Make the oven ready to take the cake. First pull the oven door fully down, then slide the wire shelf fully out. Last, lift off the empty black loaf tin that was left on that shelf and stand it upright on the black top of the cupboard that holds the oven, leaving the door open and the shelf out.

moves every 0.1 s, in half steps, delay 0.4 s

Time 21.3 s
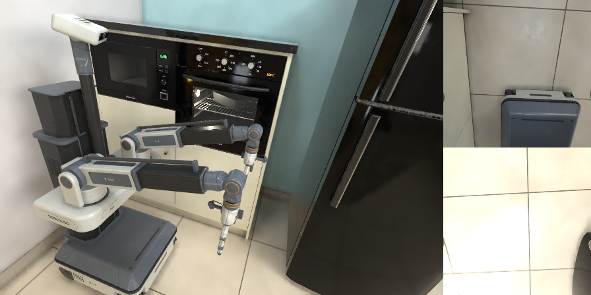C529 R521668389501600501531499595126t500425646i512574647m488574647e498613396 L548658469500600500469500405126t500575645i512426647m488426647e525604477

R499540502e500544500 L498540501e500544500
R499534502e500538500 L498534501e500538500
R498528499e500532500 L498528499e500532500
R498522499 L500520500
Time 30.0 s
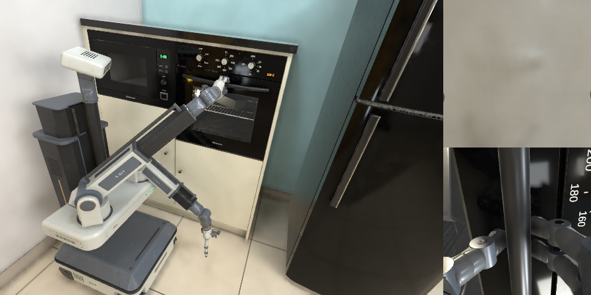C529 R512564542534493594498400493014t500485646i512515647m488515647e474584478 L514806480522597493469500405126t500575645i512426647m488426647e481733491

R484506456504494499500t500503499i500498499m500498499
R479510439505494497500t500513493i500489495m500489495
R474516425503494497500t500523486i500479489m500479489
R470522412505492497500t500528482i500475486m500475486
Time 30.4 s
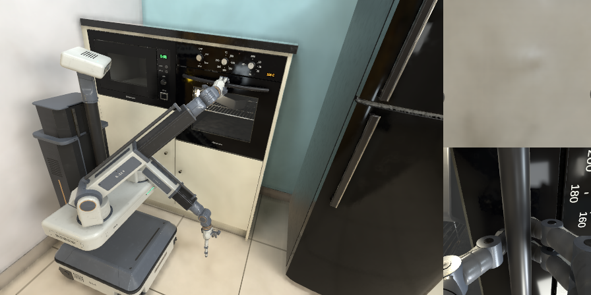C529 R512564542534493594498400493003t500490646i512510647m488510647e473584478 L514806480522597493469500405126t500575645i512426647m488426647e481733491

R467528407505492497500t500525484m500477488
R466532404506492495500i500479489m500481490
R466534406506492495500t500520488i500484492m500485492
R467538409506492495500
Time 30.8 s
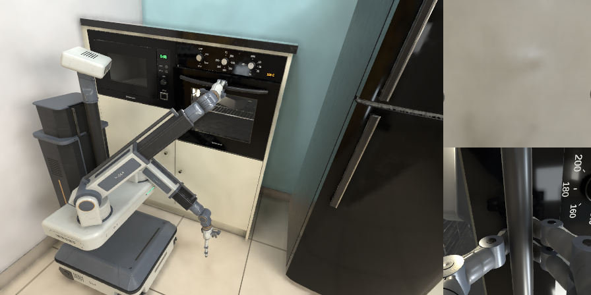C529 R509566534531490595497400491002t500492646i512511647m488510647e472588469 L514806480522597493469500405126t500575645i512426647m488426647e481733491

R468544413506494495500t500520487
R469550416506494495500t500521487
R468554417505494497500
R470558420505496497500
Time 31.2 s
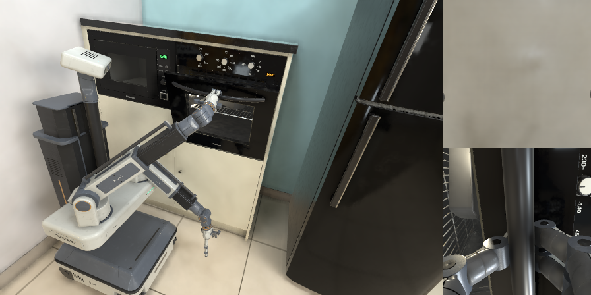C529 R503574514525486596495401487000t500498642i512503644m488502643e468597452 L514806480522597493469500405126t500575645i512426647m488426647e481733491

R471562422504496495500
R473566423504496495500
R476568428505496497500
R476572432505498497500
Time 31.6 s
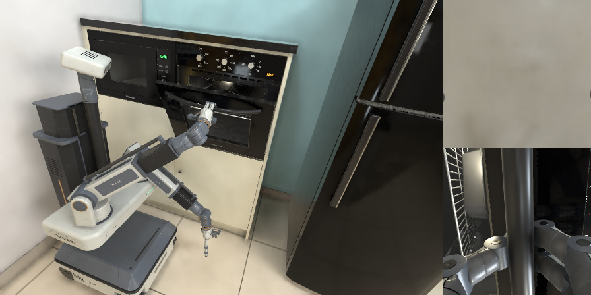C529 R497585498521481596494402482000t500498642i512502644m488501643e464610439 L514806480522597493469500405126t500575645i512426647m488426647e481733491

R478576435503498497500
R477580439503498497500
R479582444505498497500
R481584446505498497500
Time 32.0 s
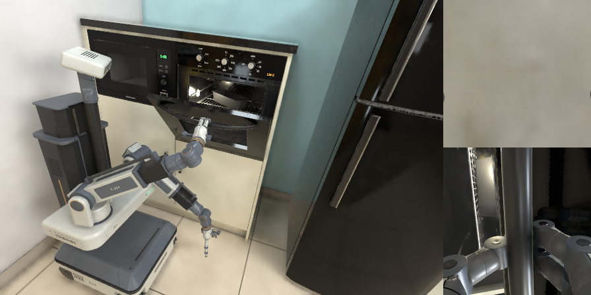C529 R493597485518478596492402479000t500498643i512502644m488501643e460625427 L514806480522597493469500405126t500575645i512426647m488426647e481733491

R482586449503498497500m500485492
R483588453503500497500
R485592458503500497500t500521486
R485594460503500497500t500522486i500484492
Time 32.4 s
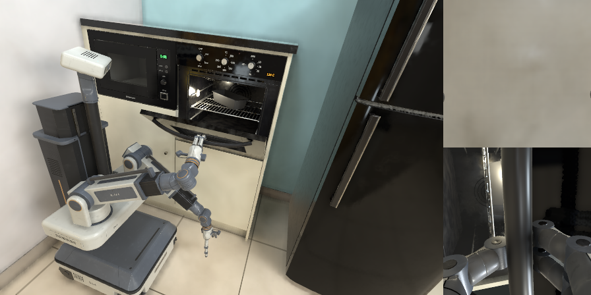C529 R489614474517474595490403476000t500498643i512502644m488501643e456641419 L514806480522597493469500405126t500575645i512426647m488426647e481733491

R488596465502500499500
R490598472502500499500i500484491
R490598476502500499500m500485492
R493596481502502499500
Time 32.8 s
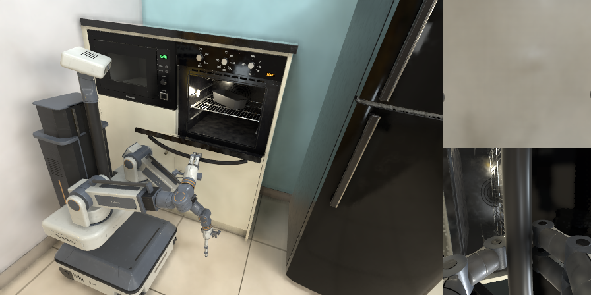C529 R486635465515470594489405471000t500498643i512502644m488501643e453657414 L514806480522597493469500405126t500575645i512426647m488426647e481733491

R494586486502502499500
R495576488t500523485
R497562491501500498500
R497552491501500498500
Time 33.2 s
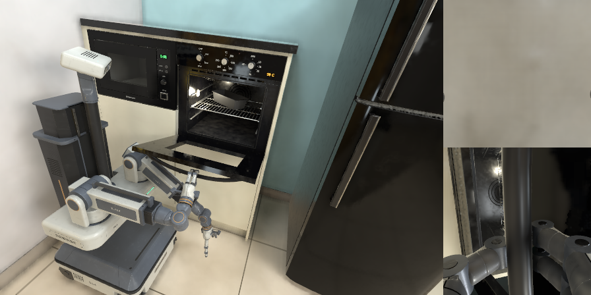C529 R484655461515467593488406468000t500498643i512502644m488501644e452675411 L514806480522597493469500405126t500575645i512426647m488426647e481733491

R496544493
R496536493
R497524491
R497510491500500500500
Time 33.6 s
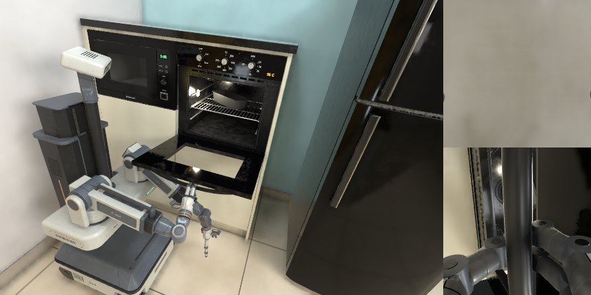C529 R484671460515464592487407466000t500497643i512502644m488500644e452688411 L514806480522597493469500405126t500575645i512426647m488426647e481733491

Ri500481490m500484491
hold
Rt500520487i500482491m500485492
Rt500509495i500492497m500493497
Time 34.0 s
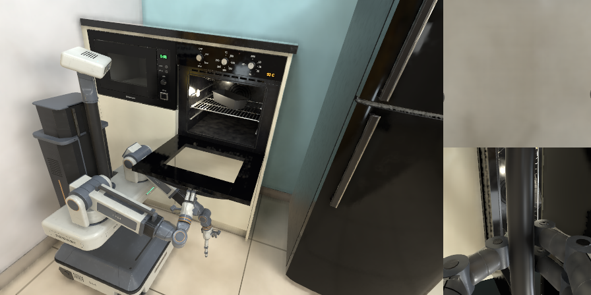C529 R484678461515463592486407465000t500499643i512504645m488501644e452694412 L514806480522597493469500405126t500575645i512426647m488426647e481733491

Rt500499500i500499500m500501500
R497506491t500498500i500501500m500501500
Rt500498499i500501499m500502499
Rt500497499i500501498m500502499
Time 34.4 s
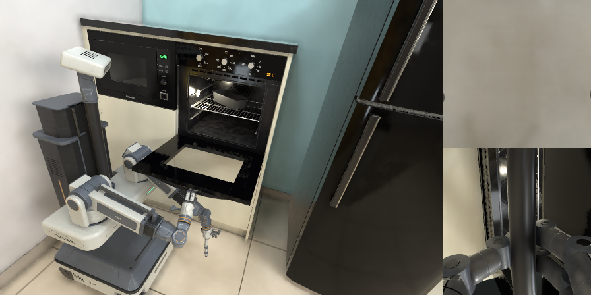C529 R484678461515463592486407465000t500499643i512504645m488501644e452694412 L514806480522597493469500405126t500575645i512426647m488426647e481733491

Rt500489501i500507498m500510500
Rt500480502i500518498m500521500
Rt500477502i500524498m500529500
Rt500483501i500523499m500520501
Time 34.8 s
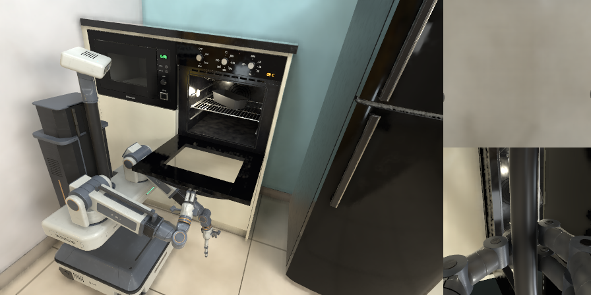C529 R484678460515464592486407466000t500496643i512509647m488505646e452694411 L514806480522597493469500405126t500575645i512426647m488426647e481733491

Ri500508501m500508501
Rt500496500i500499501 L500498500
R500498500t500498500m500498500
R496498484500504500500i500497501
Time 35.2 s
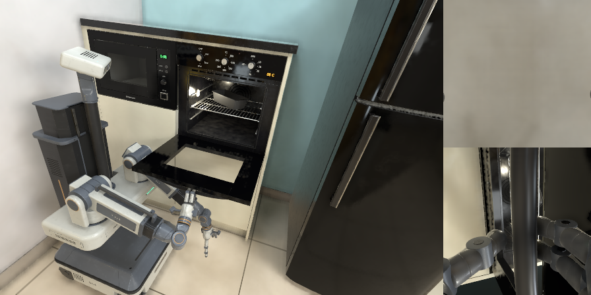C529 R484679459515464592486407465028t500479645i512524645m488523646e452695411 L514806480522597493469500405126t500575645i512426647m488426647e481733491

R492500464499508502500m500499500
R489498438498512506500
R488494415497516510500
R494478402494518513500
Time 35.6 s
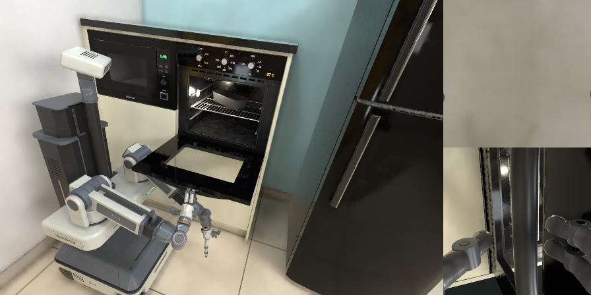C529 R484679459515463592486407465046t500469645i512532646m488532647e452695411 L514806480522597493469500405126t500575645i512426647m488426647e481733491

R503460401490520514500
R507434421484518512500
R508410446478514512500
R507394475474510511500
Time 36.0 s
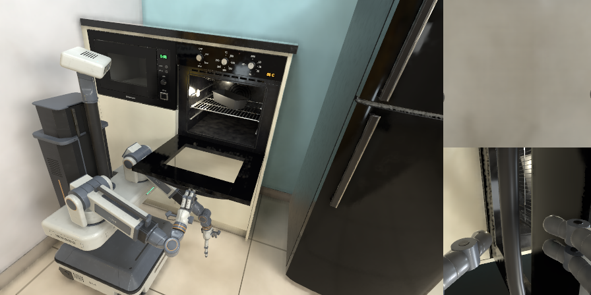C529 R482679447524465591487406468045t500469645i512531647m488531646e446694402 L514806480522597493469500405126t500575645i512426647m488426647e481733491

R509390497474506509500
R510394524474504509500
R508400548474502509500
R505410568477500508500
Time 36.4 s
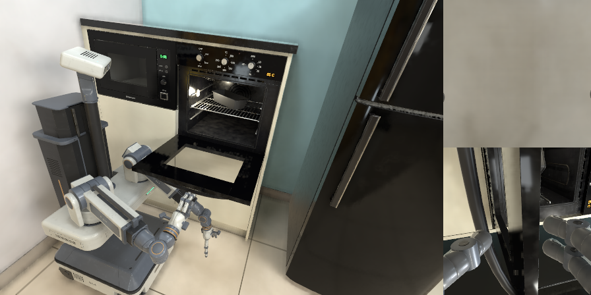C529 R484667431538479590493402480045t500469645i512531647m488531646e440678390 L514806480522597493469500405126t500575645i512426647m488426647e481733491

R504420578479500506500
R503432589482500505500
R500444596486500504500
R499452602489500503500
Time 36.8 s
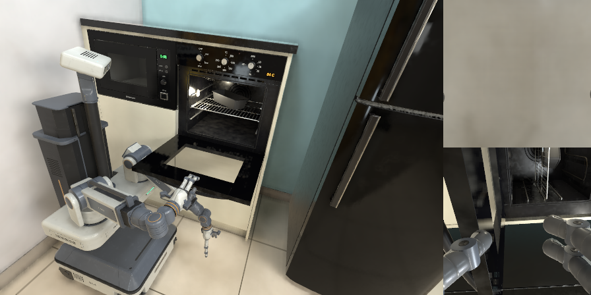C529 R486646434541500591500400500045t500469645i512531647m488531646e441651392 L514806480522597493469500405126t500575645i512426647m488426647e481733491

R498456604489500503500
R498456604489498503500
R498456604489498503500
R498456604488498505500
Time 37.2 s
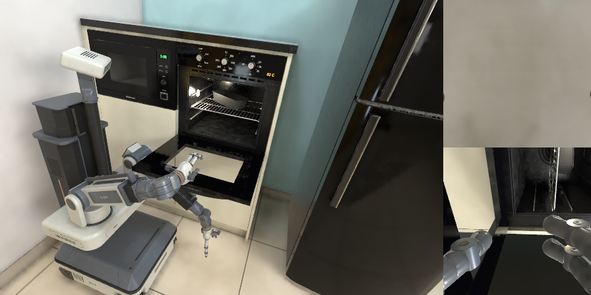C529 R487632452541515590505401514045t500469645i512531647m488531646e442634406 L514806480522597493469500405126t500575645i512426647m488426647e481733491

R498458604488500505500
R498458604489500503500
R498460604491500503500
R496462605491498502500
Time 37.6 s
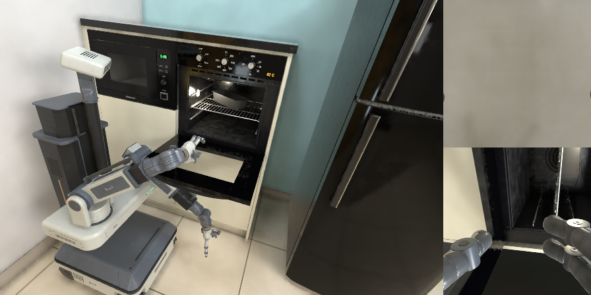C529 R487623474540524589507403523045t500469645i512531647m488531646e443622424 L514806480522597493469500405126t500575645i512426647m488426647e481733491

R496466605493498502500
R496470605493500502500
R494472605493500502500
R493472607496500501500
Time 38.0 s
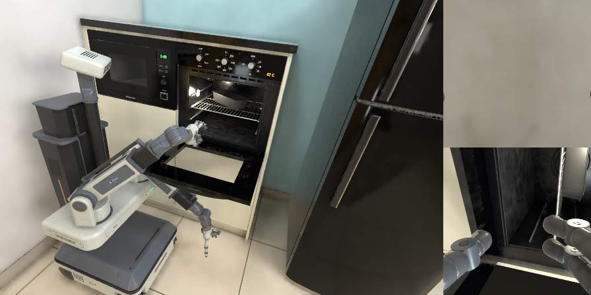C529 R487615496539533586511406531045t500469645i512531647m488531646e445611442 L514806480522597493469500405126t500575645i512426647m488426647e481733491

R495472607496500501500
R495474607493500502500
R495472607
R493474598496500501500
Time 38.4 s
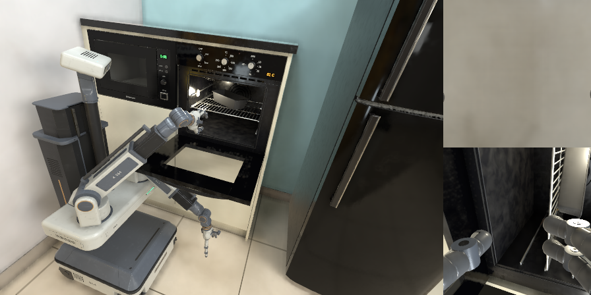C529 R486609518537538584512408537045t500469645i512531647m488531646e446602461 L514806480522597493469500405126t500575645i512426647m488426647e481733491

R494478584496500501500
R495486553
R498494522
hold
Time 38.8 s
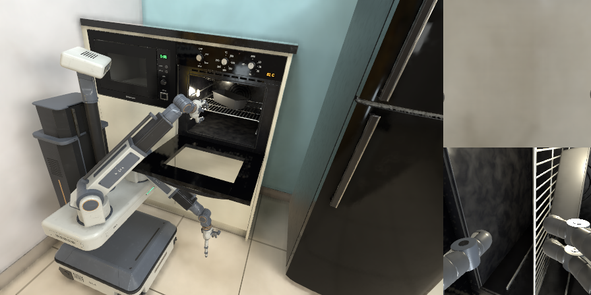C529 R486604541537543583513410541045t500469645i512531647m488531646e448594481 L514806480522597493469500405126t500575645i512426647m488426647e481733491

hold
hold
hold
R512514529t500505500i500495500m500495500
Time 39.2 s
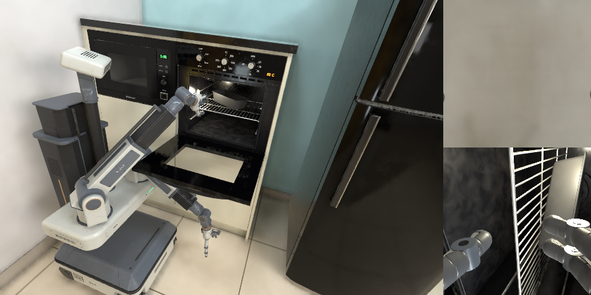C529 R485601553537545582514411543045t500469645i512531647m488531646e448590492 L514806480522597493469500405126t500575645i512426647m488426647e481733491

R526530560
R533540577t500505500i500494500m500495500
R531538572t500505500i500494500m500495500
R523532561t500505500i500494500m500495500
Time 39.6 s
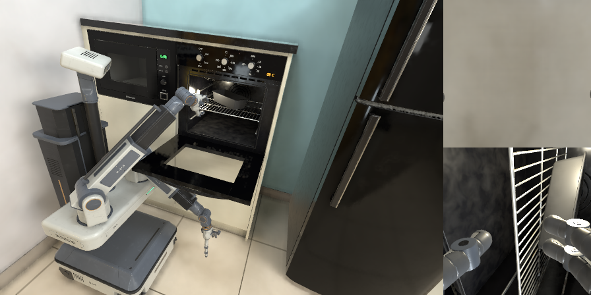C529 R485601553537544582514410542045t500469645i512531647m488531646e448590492 L514806480522597493469500405126t500575645i512426647m488426647e481733491

R518524545t500505500i500494500m500495500
R510512524t500505500i500494500m500495500
R502502507t500505500i500494500m500495500
Rt500505500i500494500m500495500
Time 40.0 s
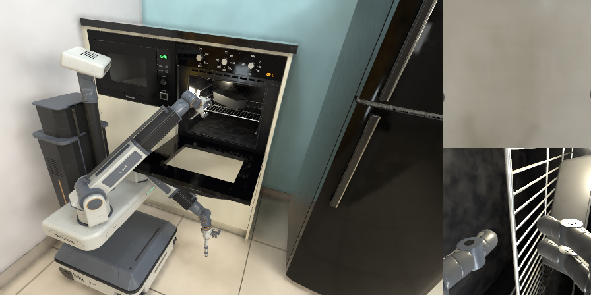C529 R492609567537545582514411543033t500475645i512525647m488525646e454596504 L514806480522597493469500405126t500575645i512426647m488426647e481733491

Rt500505500i500494500m500495500
Rt500504500i500494500m500495500
Rt500504500i500499499m500495500
Rt500505500i500500499m500495500
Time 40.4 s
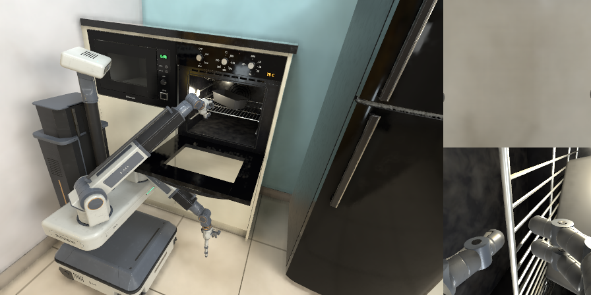C529 R494612573537544582514410542022t500480645i512518647m488520646e456599509 L514806480522597493469500405126t500575645i512426647m488426647e481733491

Rm500495500
Rt500505500m500500499
Rt500501499i500498499m500498499
Rt500512494i500490496m500489495
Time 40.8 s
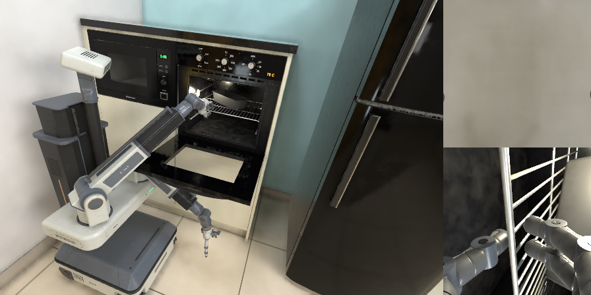C529 R494612573537544582514410542011t500486645i512514648m488513647e456599509 L514806480522597493469500405126t500575645i512426647m488426647e481733491

Rt500521488i500482492m500480491
Rt500526484i500478490m500476488
R495498488m500477489
R491498474
R485498458
R483498447
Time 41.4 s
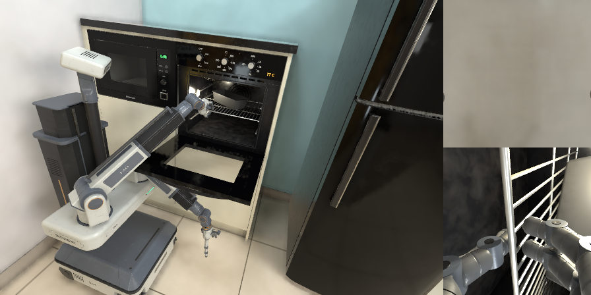C529 R494612573537544582514410542004t500491644i512513646m488512646e456599509 L514806480522597493469500405126t500575645i512426647m488426647e481733491

R478498433
R473498423
R471498416
R471498414
